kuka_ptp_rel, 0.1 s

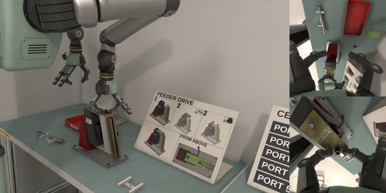R joints 102 20 -123 129 -61 -9 -133, 350 -94 209, 0 0 -100, 84 -55 0, 22, tips 0 -21 129, 23 100 132, 0 19 131, -23 98 133. L joints 112 36 -118 137 -67 1 12, 360 154 287, 0 -1 -100, 100 7 0, 53, tips 0 36 133, 23 -103 129, 0 -35 135, -23 -103 129. Torso joints 853. Base. Camera -307 -938 598, 70 66 -28, 70 -71 6

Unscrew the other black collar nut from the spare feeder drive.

R: PTP_REL {A1 0.87, A2 0.10, A3 0.64, A4 1.03, A5 -0.54, A6 0.28, A7 12.00}
R: GRIP(22.5)
R: SET_ring({ring_x 0.0, ring_y 0.9, ring_z -1.8})
L: PTP_REL {A1 1.01, A2 0.28, A3 0.60, A4 0.42, A5 -0.35, A6 1.25, A7 0.31}
L: GRIP(53.9)
SET_torso({t1 -7.3})
